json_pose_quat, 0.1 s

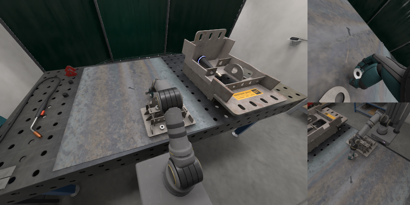R 639 -42 30, 0 0 -100, 100 2 0, 28, tips 13 19 105, 18 60 105, 3 59 105. Base. Camera 16 135 628, 65 -21 -73, -30 -95 0
{"arm": {"position": [0.639, -0.042, 0.030], "rotation": [0.000, 0.701, 0.713, -0.001], "gripper": 0.028, "thumb": [0.013, 0.019, 0.105], "index": [0.018, 0.060, 0.105], "middle": [0.003, 0.059, 0.105]}, "base": [0.000, 0.000, 0.000]}

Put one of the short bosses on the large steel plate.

{"arm": {"position": [0.639, -0.042, 0.029], "gripper": 0.041, "thumb": [0.013, 0.011, 0.105], "index": [0.018, 0.067, 0.105], "middle": [0.003, 0.066, 0.105]}}
